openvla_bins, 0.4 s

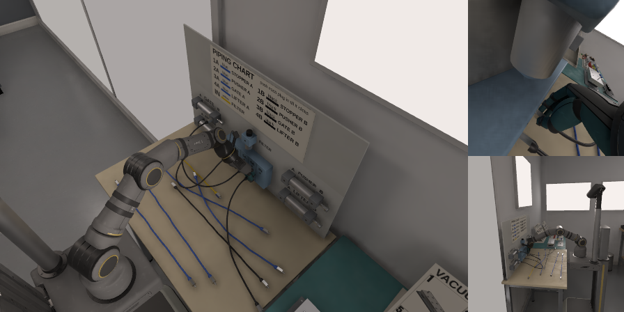R 56 75 1234, 21 47 85, 69 55 -47, 7, tips 10 31 104, 18 49 104, 2 51 106. Base. Camera 1058, 1 -66 -75

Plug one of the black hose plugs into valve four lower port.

127 129 126 131 130 132 20 121 104 140 129 142 134 127 140 133 128 128 128
